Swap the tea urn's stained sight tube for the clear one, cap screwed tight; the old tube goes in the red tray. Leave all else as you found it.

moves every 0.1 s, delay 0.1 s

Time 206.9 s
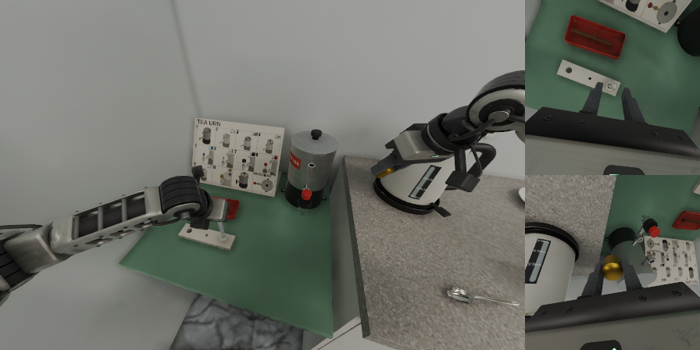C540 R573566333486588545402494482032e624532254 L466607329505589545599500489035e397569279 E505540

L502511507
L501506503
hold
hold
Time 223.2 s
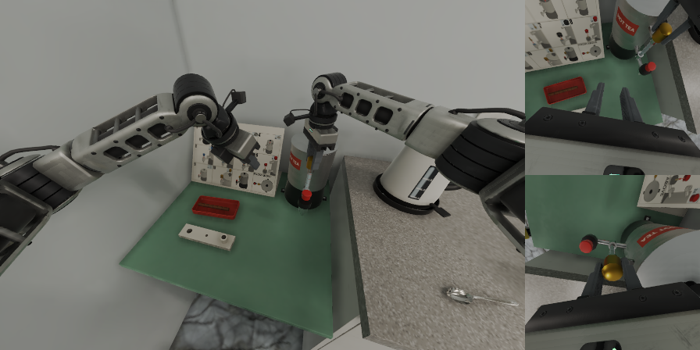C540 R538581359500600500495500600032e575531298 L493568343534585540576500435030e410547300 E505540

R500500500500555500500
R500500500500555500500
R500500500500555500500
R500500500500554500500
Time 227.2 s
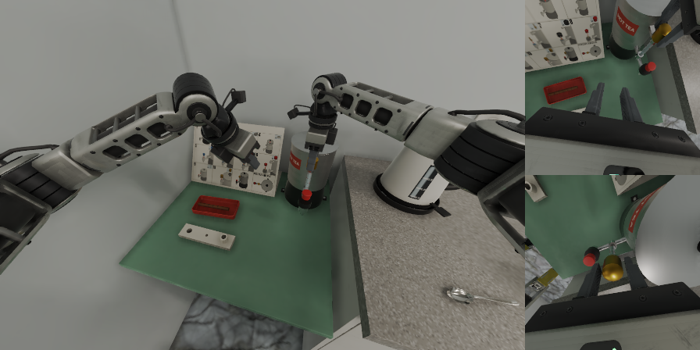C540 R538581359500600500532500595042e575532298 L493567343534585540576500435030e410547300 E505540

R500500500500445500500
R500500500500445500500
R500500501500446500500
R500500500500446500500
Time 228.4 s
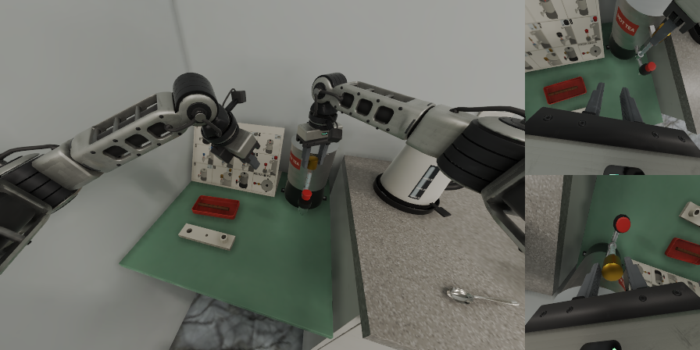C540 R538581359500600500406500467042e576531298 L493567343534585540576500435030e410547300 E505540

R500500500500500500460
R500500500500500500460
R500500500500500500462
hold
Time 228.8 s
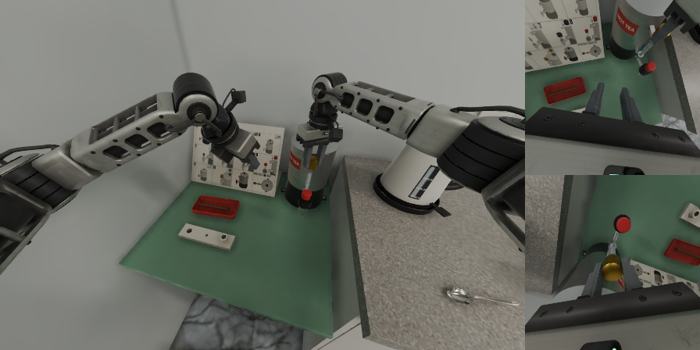C540 R538581359500600500406500467032e576531298 L493567343534585540576500435030e410547300 E505540

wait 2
R500501500500523500500
R500501500500546500500
R500501500500554500500
R500501500500554500500
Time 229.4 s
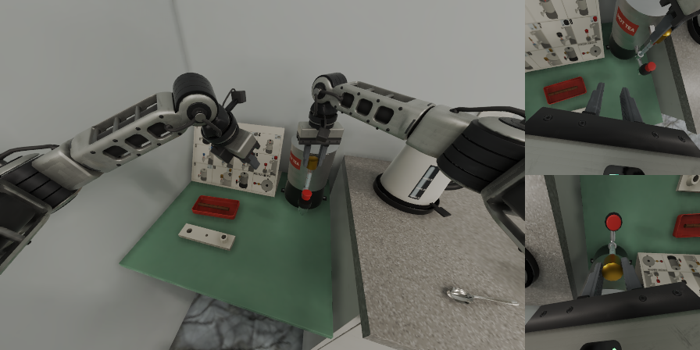C540 R538581359500600500400500510032e576531298 L493567343534585540576500435030e410547300 E505540

R500501500500554500500
R500501500500555500500
R500501500500555500500
R500501500500554500500
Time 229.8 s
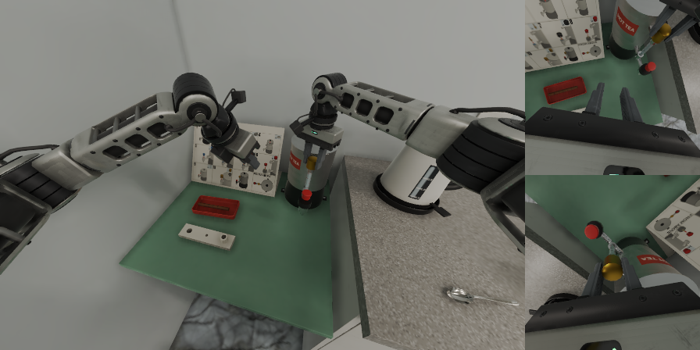C540 R538581359500600500448500585032e576531298 L493567343534585540576500435030e410547300 E505540

R500501500500554500500
R500501500500555500500
R500501500500555500500
R500501500500555500500e499505500 Le500500500
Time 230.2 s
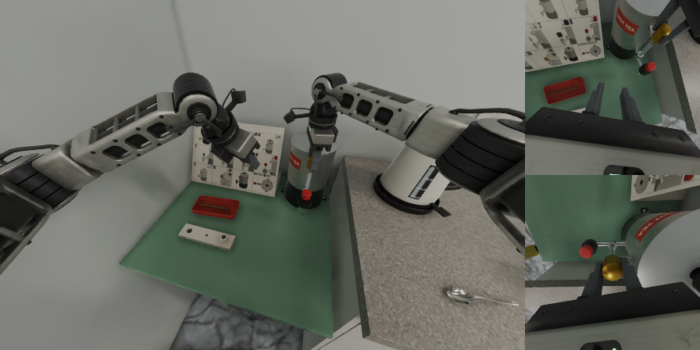C540 R539581359500600500517500599032e576531298 L493567343534585540576500435030e410547300 E505540

R500501500500554500500
R500501500500554500500
R500501500500555500500
R500501500500555500500
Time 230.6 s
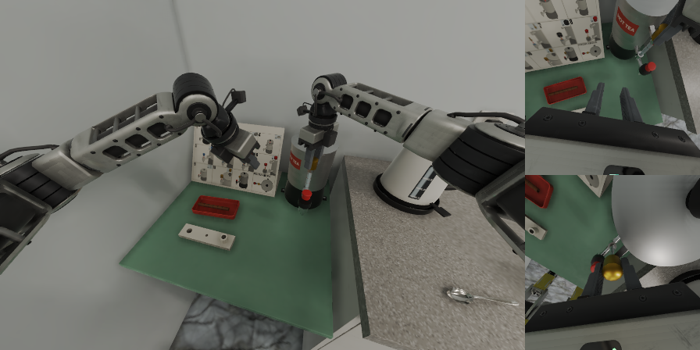C540 R539581359500600500589500546032e575533298 L493567343534585540576500435030e410547300 E505540

R500501500500555500500
R500501500500555500500
R500501500500554500500
R500501500500554500500
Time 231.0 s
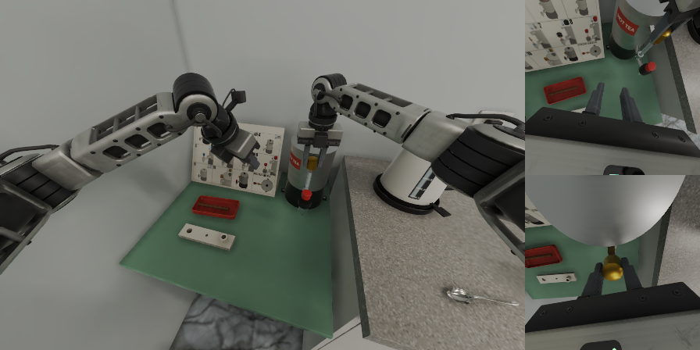C540 R538581359500600500594500467032e575534298 L493567343534585540576500435030e410547300 E505540

R500501500500555500500
R500501500500555500500
R500501500500554500500
R500501500500554500500
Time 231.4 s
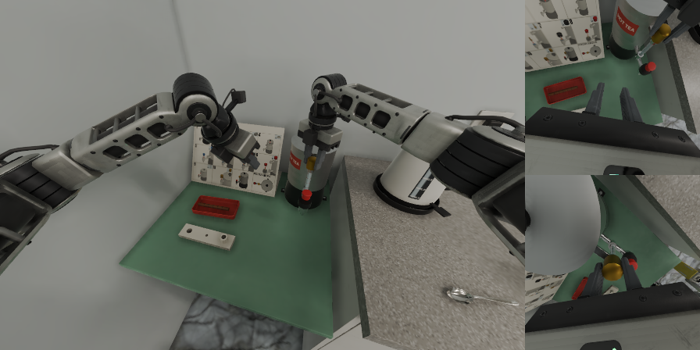C540 R538581359500600500540500409032e575534298 L493567343534585540576500435030e410547300 E505540

R500501500500555500500
R500501500500555500500
R500501500500555500500
R500501500500551500514
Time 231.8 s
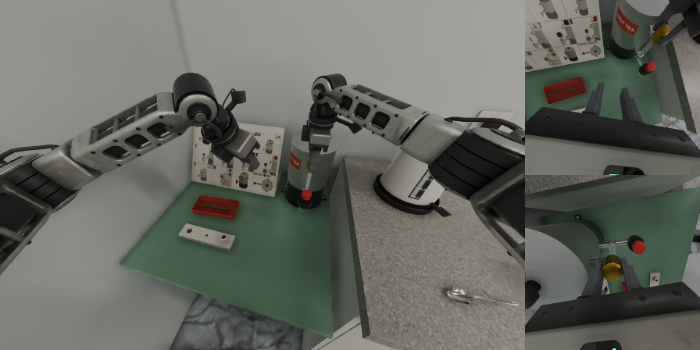C540 R538581359500600500460500408032e575535298 L493567343534585540576500435030e410547300 E505540

R500501500500532500511
hold
hold
R500499500500496500500
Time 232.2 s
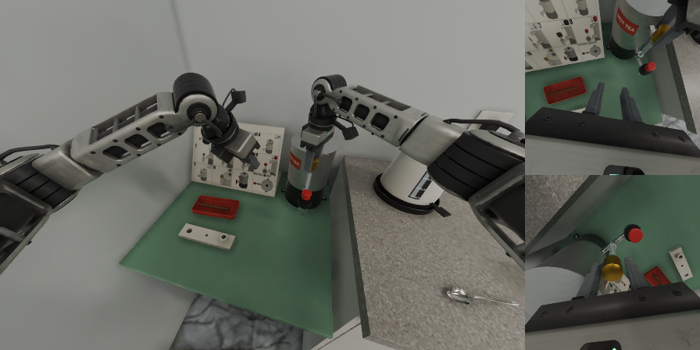C540 R538582359500600500436500423043e575535298 L493567343534585540576500435030e410547300 E505540

R500499500500477500500
R500500500500456500500
R500500501501446500500
R500500501501445500500
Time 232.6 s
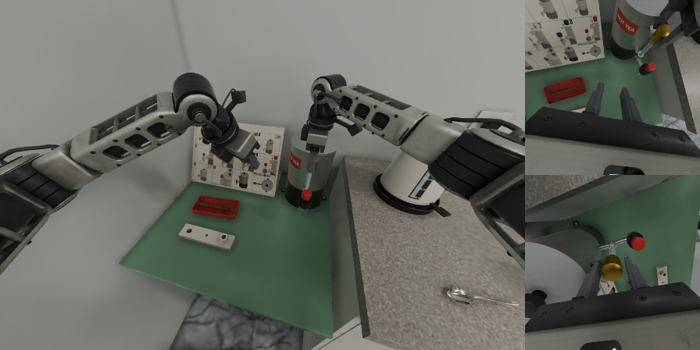C540 R538581359500600500475500403043e575535298 L493567343534585540576500435030e410547300 E505540

R500500500500445500500
R500500499500444500500
R500500500500444500500
R500500500500444499500
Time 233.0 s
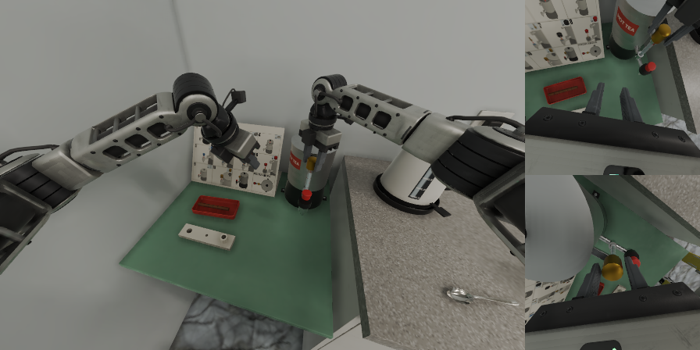C540 R538581359499600500555500417043e575534298 L493567343534585540576500435030e410547300 E505540

R500500500500444500500
R500500500500445500500
R501500500500445500500
R500499500500444500500
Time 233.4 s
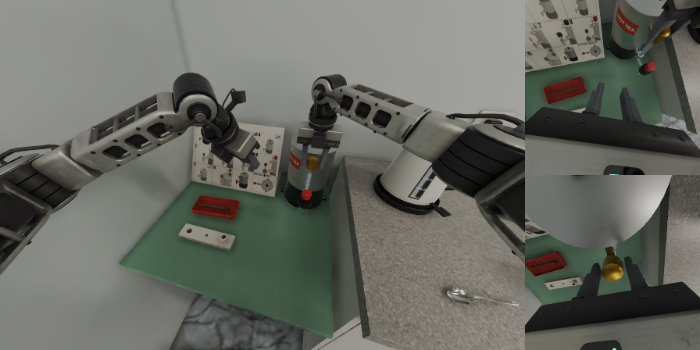C540 R538581359500600500600500495043e575533298 L493567343534585540576500435030e410547300 E505540

R500499500500444500500
R500500500500449500500
R500501500500468500500
R500500500500488500500
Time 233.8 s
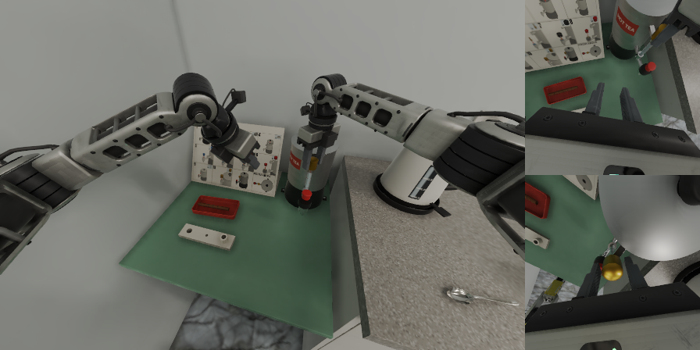C540 R539581359500600500581500558043e575533298 L493567343534585540576500435030e410547300 E505540

R500500500
R500500500500500500460
R500500500500501500460
R500500500500501500490
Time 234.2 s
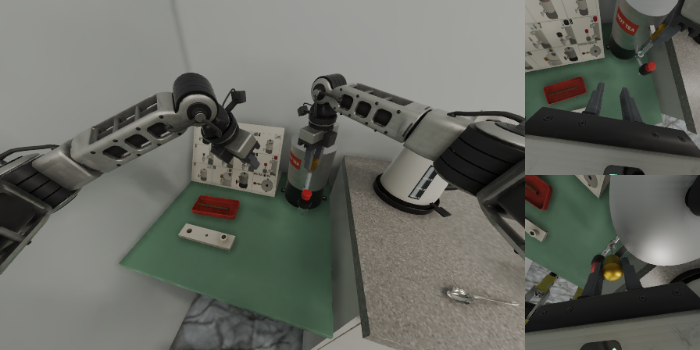C540 R539581359500600500579500562032e575532298 L493567343534585540576500435030e410547300 E505540

R500500500500500500490
R500500500500503500490
R500500500500521500500
R500500500500541500500
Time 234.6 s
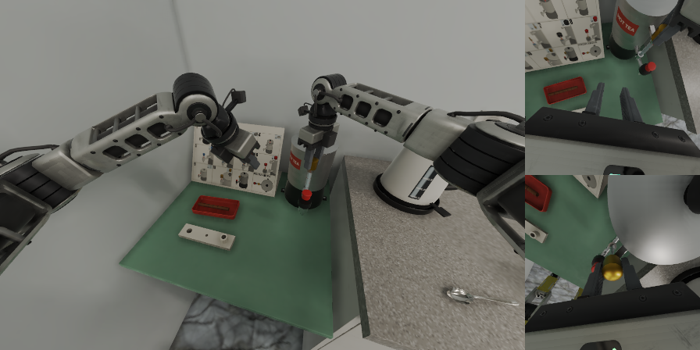C540 R539581359500600500582500557032e575532298 L493567343534585540576500435030e410547300 E505540

R500501500500549500500
R500501500500551500500
R500501500500551500500
R500500500500551500500
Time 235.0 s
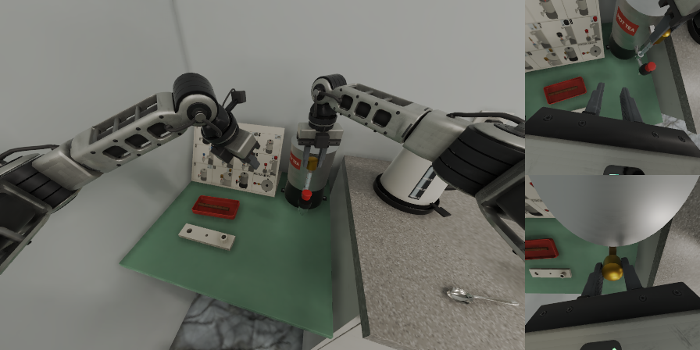C540 R538581359500600500599500487032e575533298 L493567343534585540576500435030e410547300 E505540

R500501500500551500500
R500501500500551500500
R500501500500551500500e499506500
R500501500500551500500
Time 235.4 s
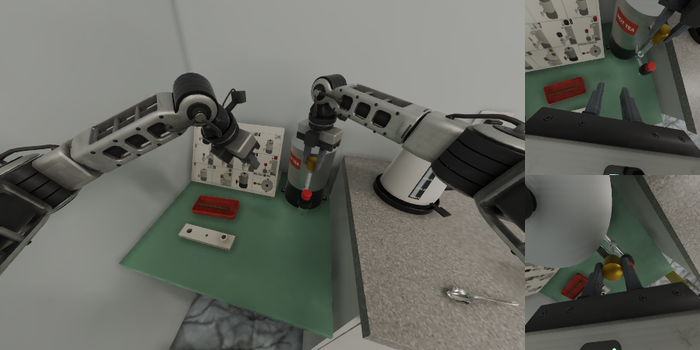C540 R538581359500600500563500422032e575533298 L493567343534585540576500435030e410547300 E505540

R500501500500551500500
R500501500500551500500
R500501500500551500500
R500500500500549500500
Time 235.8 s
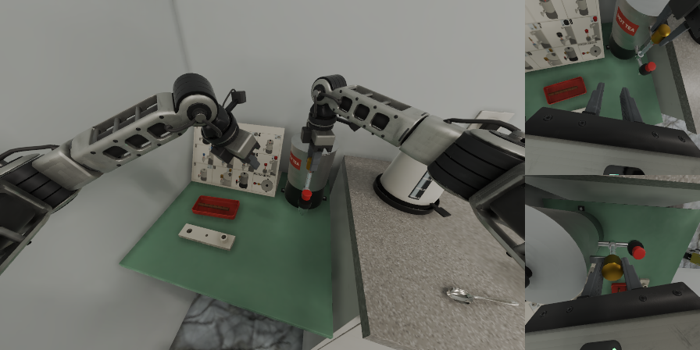C540 R538582359500600500484500401033e575536298 L493567343534585540576500435030e410547300 E505540

R501500500500537500500
R501500500500523500500
R501500500500512500500
R500500500500505500500
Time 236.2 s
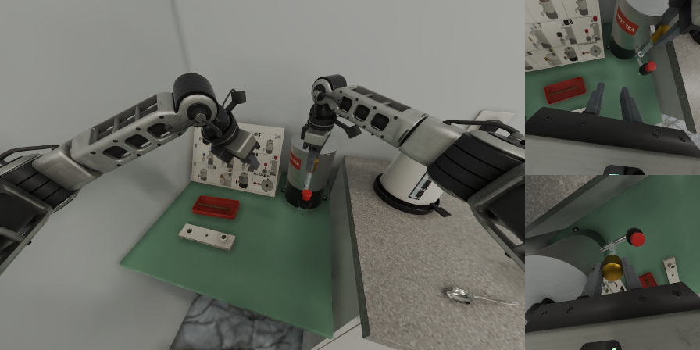C540 R538582359500600500448500414032e575536298 L493567343534585540576500435030e410547300 E505540

R500500500500502500500
hold
hold
R500500500500501500514
R500500500500501500509
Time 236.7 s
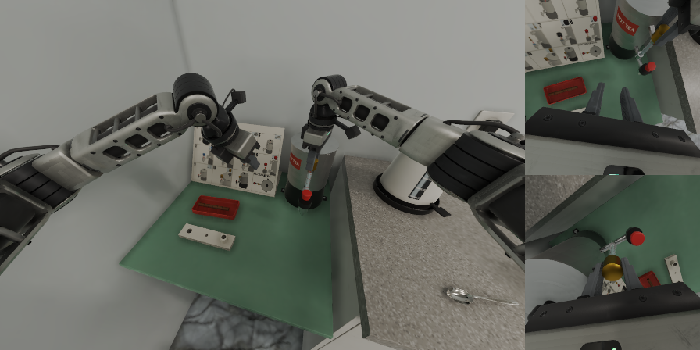C540 R538582359500600500447500415032e575536298 L493567343534585540576500435030e410547300 E505540

hold
hold
R500496500
R500489500
R500482500
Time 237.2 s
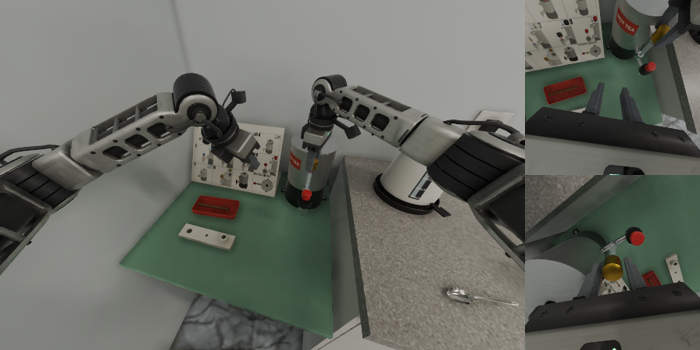C540 R539580359500600500446500416041e575535298 L493567343534585540576500435030e410547300 E505540

R499478500
R500479498502498500500
R503481494506495499500
R506486487510493499500
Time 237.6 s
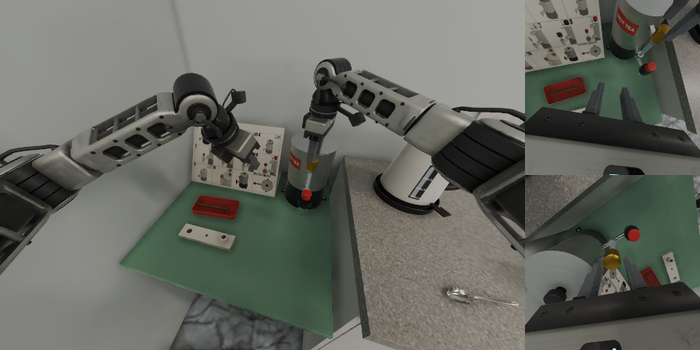C540 R539572359500600502448502415041e578531297 L493567343534585540576500435030e410547300 E505540

R508491479512490498500
R509495474512488498500
R509495473512488498500
R509495473512488498500
